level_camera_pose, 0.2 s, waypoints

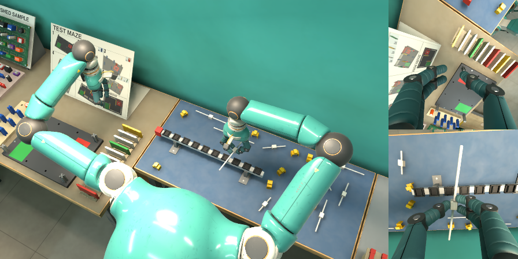R 84 1128 697, -1 100 0, -89 -1 46, 8, tips 0 -13 145, 12 12 146, -12 13 146. L -394 1043 880, 0 100 0, -2 0 -100, 24, tips 0 21 145, 12 -20 147, -12 -20 147. Base. Camera 1262, -4 82 57, 100 5 0
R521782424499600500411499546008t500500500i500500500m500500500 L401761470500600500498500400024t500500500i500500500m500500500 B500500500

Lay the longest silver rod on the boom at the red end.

R508782431499600500411499545000t500505498i500496499m500496499 L401761470500600500498500400023
